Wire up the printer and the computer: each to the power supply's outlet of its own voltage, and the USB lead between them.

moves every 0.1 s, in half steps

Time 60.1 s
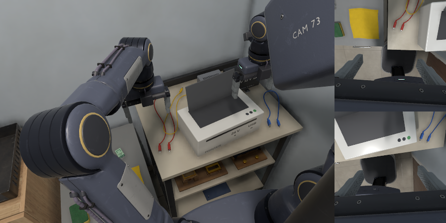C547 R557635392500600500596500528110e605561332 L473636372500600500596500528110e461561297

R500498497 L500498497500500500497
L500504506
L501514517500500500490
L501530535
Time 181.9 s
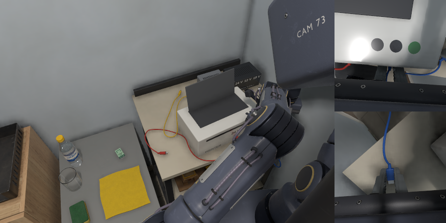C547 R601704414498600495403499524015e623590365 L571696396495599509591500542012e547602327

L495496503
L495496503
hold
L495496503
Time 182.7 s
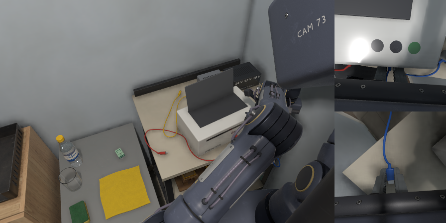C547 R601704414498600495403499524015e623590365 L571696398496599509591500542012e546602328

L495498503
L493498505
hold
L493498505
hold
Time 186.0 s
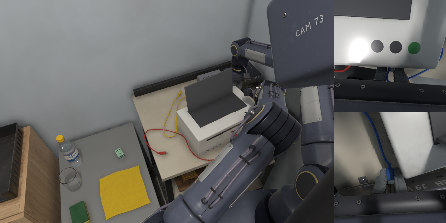C547 R562694454501600495402500481015e594612389 L570696398496599509591500542012e546602328

R484498488
hold
hold
hold
R500498497
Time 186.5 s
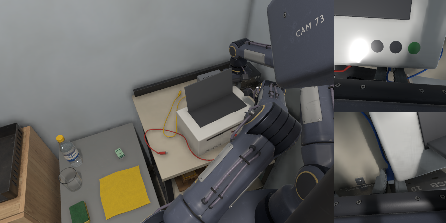C547 R561694453500600495402500481015e594611389 L570696398496599509591500542012e546602328

R500498494
R501498493
R502498491
R504498490
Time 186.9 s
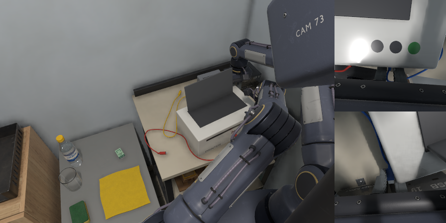C547 R561694452500600495402500481015e595610388 L570696398496599509591500542012e546602328

R502498491
R502498491
R502498491499498499500
R502498489
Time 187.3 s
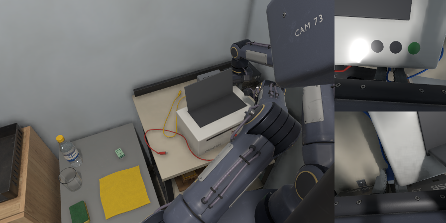C547 R562694452500600495402500481015e595609388 L570696398496599509591500542012e546602328

R502498489
R503498487
R503498487
R503498487
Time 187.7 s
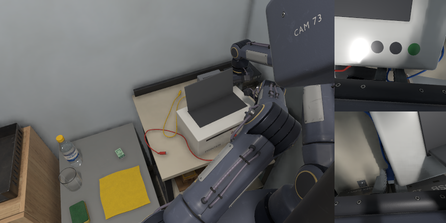C547 R562694451501600495402500481015e596609388 L570696398495600509591501542012e546602328

hold
R503498487
hold
R502498486
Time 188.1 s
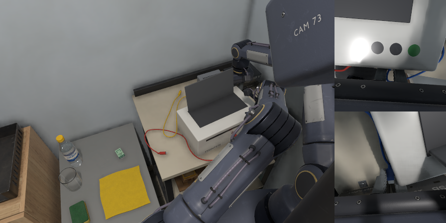C547 R563694451501600495402500481015e596608387 L570696398495600508591501542012e546602328

R502498486
R503500484
hold
R502500486
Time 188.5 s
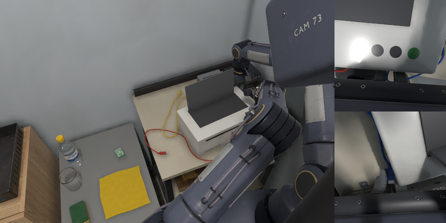C547 R563694450501600496402500481015e597608387 L570696398495600509591501542012e546602328

R502500486
R503500484
R502500483
R502500483
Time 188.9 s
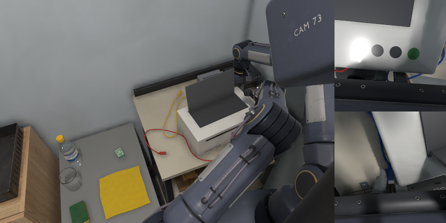C547 R564694450501600496402500481015e597607387 L570696398495600508591501542012e546602328

R502500483497498500500
R502500483
R503500481
hold
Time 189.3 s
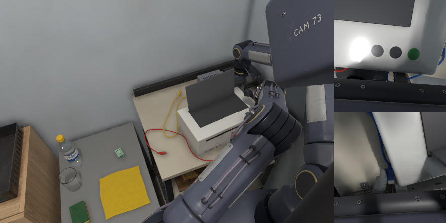C547 R564694450500600496402500481015e598607387 L570696397495600508591501542012e546602328

R500498497500500500500 L499498499500500500500
L499498499
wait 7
L500498497
hold
hold
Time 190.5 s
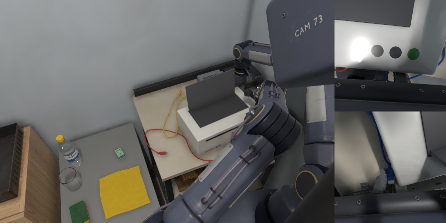C547 R564694450500600496402500481015e598607387 L570696397495600508591501542012e546602328

L500498494
hold
hold
hold
L501498493
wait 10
L500498494499500499515
hold
hold
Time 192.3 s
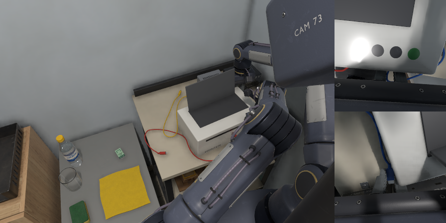C547 R564694450500600496402500481015e598607387 L570696397495600508591501542012e546602328

L501498496500500500500
hold
hold
L497496497
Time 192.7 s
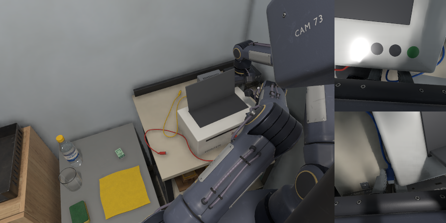C547 R564694450500600496402500481015e598607387 L571696397495600508591501542027e546602328

L497484497
L497466497
L498442496
L497424495
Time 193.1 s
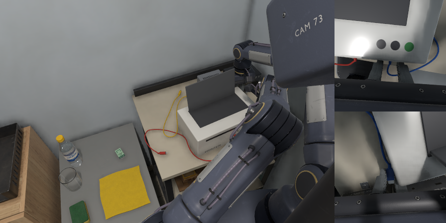C547 R564694450500600496402500481015e598607387 L571688397495600508591501542027e545598326

L491416489
L483418483
L475426477
L464432474
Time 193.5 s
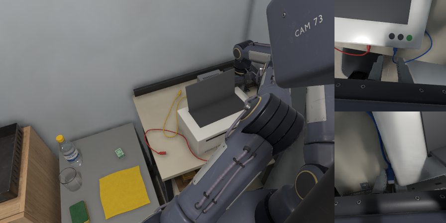C547 R564694450500600496402500481015e598607387 L567672393495600508591501542027e541589321

L449448471497498500500e475454467
L434462466
L426472463
L423476464499498499500
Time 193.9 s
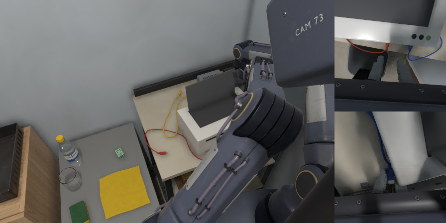C547 R564694450500600496402500481015e598607387 L554665387496600507590501543027e534578314

L426478463
L424476465497498500500
L424476465497498500500
L424476465497498500500
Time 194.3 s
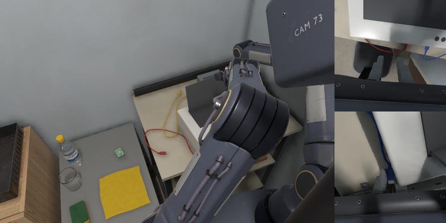C547 R564694450500600496402500481015e598607387 L538660380497600505590501544027e525570308

L423476464497498500500
L421476462e456472469
L424476462497498500500
L426476463497498500500
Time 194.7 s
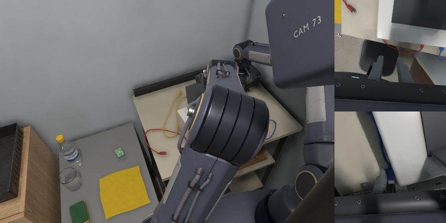C547 R564694450500600496402500481015e598607387 L523655373497600504589501545027e515563302

L423476464497498500500
L421478462499498499500
L423476461499498499500
L424476462497498500500
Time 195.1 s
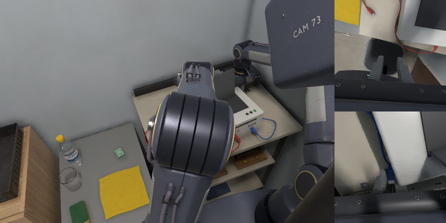C547 R564694450500600496402500481015e598607387 L507651366498600503588500547027e503558295

L424478462497498500500e450488469
L423484464497498500500
L421486465497498500500
L422486468
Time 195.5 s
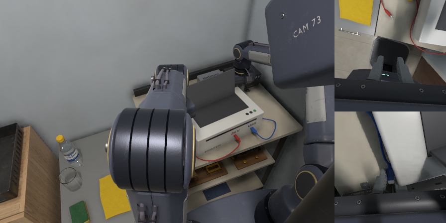C547 R564694450500600496402500481015e598607387 L492648359498600501588501548027e491556288

L420486467499498499500
L419486468500496500500
L420488467
L422488468499498501500e439508470
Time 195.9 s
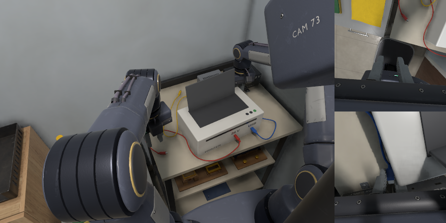C547 R564694450500600496402500481015e598607387 L475645353499600501587501549027e476556281

L422486468497498500500
L423486466497498500500
L423488466
L421490465499498499500
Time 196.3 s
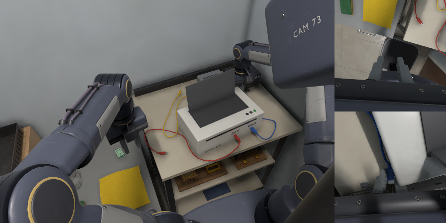C547 R564694450500600496402500481015e598607387 L459643347500600499587501550027e454563273

L421488465
L424488465499496501500e440544463
L440490474
L458492481
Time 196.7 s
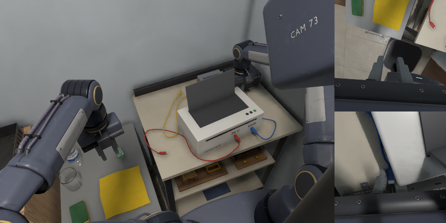C547 R564694450501600496402500481015e598607387 L445641341500600499586501552027e438573265

L480494490
hold
hold
hold
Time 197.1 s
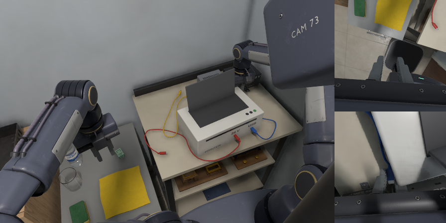C547 R564694450500600496402500481015e598607387 L443641341500600498586501552027e437574264

hold
hold
L503498497
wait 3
R500498500
R497498503
R496498507497498500500 L501500499
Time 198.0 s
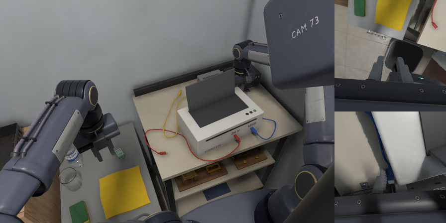C547 R564694450500600496402500481015e597608387 L444641341500600498586501552027e437574264

R496498510496498499500
R496498510
R496498507499500499500
R496498507497498500500
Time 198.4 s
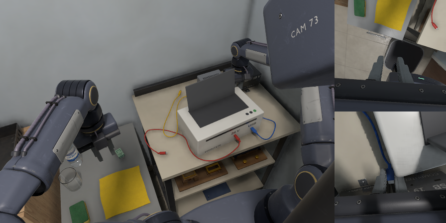C547 R563694452501600494402500480015e595610389 L444641341500600499586501552027e438574264

R495498509496498499500
R493498507
R492498501499498499500
R491498498
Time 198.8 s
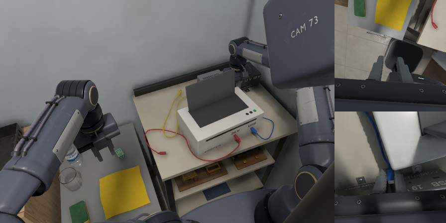C547 R561694454502600491402500479015e592613390 L444641341500600498586501552027e438574264

R490496496499498499500
R488498495497498500500
R488498495499496501500
R488500495
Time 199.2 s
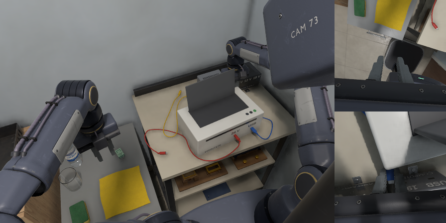C547 R559694453502599490403500477015e590614390 L443641341500600498586501552027e438574264

R488498495500498500500
R488500495500498500500
R488500495500498500500
R487498494500496500500
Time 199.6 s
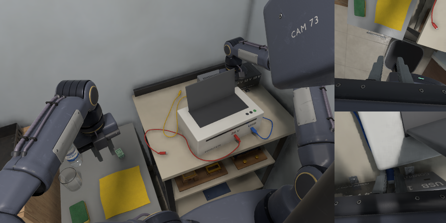C547 R557694453502599490403500476015e589614390 L444641341500600498586501552027e438574264

R487498494
R487498494
R488498495497498500500
R490498494
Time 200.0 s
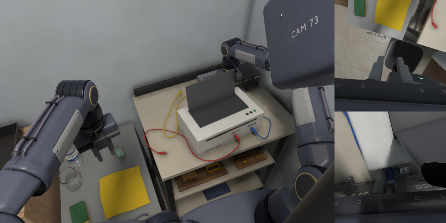C547 R554694452503599490404500474015e587614391 L444641341500600498586501552027e438574264

R490500494500498500500
R490498494
R488498495501498501500
R488498495500498500500
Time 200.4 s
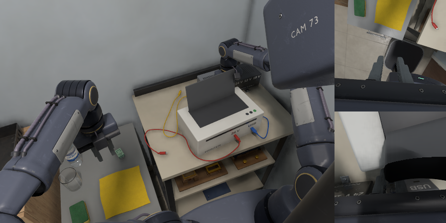C547 R552694451503599490404500472015e586614391 L444641341500600498586501552027e438574264

R488500495500498500500
R490500494
R490500494501498501500
R490498494
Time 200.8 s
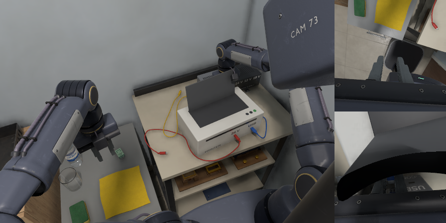C547 R549694450503599490404500471015e585614391 L443641341500600498586501552027e438574264

R490498496
R491498495500498500500
R490500494
R490500494501498499500
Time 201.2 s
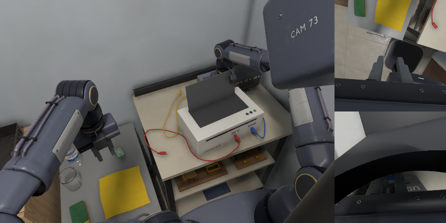C547 R547694450503599490405500470015e584613391 L443641341500600498586501552027e438574264

R488500495503498500500
R488500495501498501500
R490498496
R491500495501498501500
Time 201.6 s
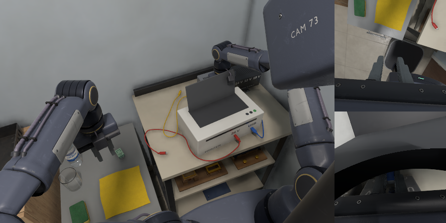C547 R545694449503600491405500468015e583613390 L443641341500600498586501552027e438574264

R490500494
R490498494503500500500
R488498495504500501500
R490500496
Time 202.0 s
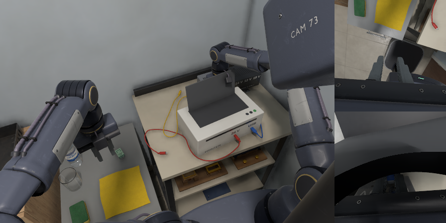C547 R542694448503600493405500468015e583612390 L443641341500600498586501552027e438574264

R490500494503500503500
R490500494
R491498495504500501500
R491498498
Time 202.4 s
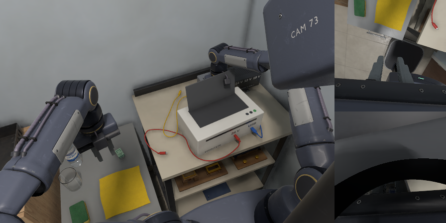C547 R540695448501600495405500468015e583611390 L443641341500600498586501552027e438574264

R494498498
hold
hold
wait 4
R504500498
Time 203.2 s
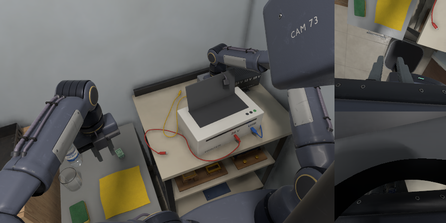C547 R539695447501600496405500468015e582611390 L443641341500600498586501552027e438574264

hold
hold
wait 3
R499498499
R497498500
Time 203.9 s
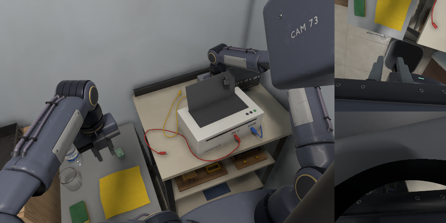C547 R539695448501600496405500468015e583611390 L443641341500600498586501552027e438574264

hold
R500500500
R500498500
R500498500
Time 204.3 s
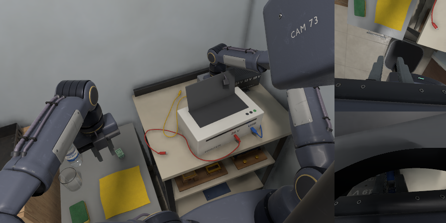C547 R539695448501600496405500468015e582611390 L443641341500600498586501552027e438574264

R499498501
hold
R499498501
R499496501
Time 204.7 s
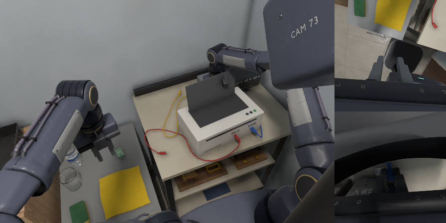C547 R539695448502600496405500468015e581612390 L443641341500600498586501552027e438574264

R500496503
hold
R500496503
hold
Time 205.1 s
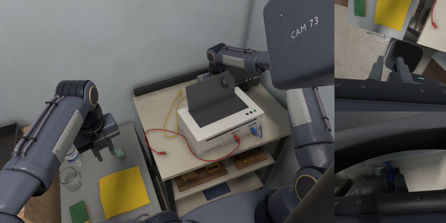C547 R539695449502600495405500468015e581612390 L444641341500600499586501552027e438574264

R499496504
hold
R500496506
hold
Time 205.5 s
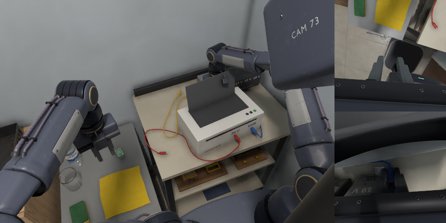C547 R539695449502600495405500467015e581613390 L444641341500600499586501552027e438573264

R500496506
hold
R499496507
hold
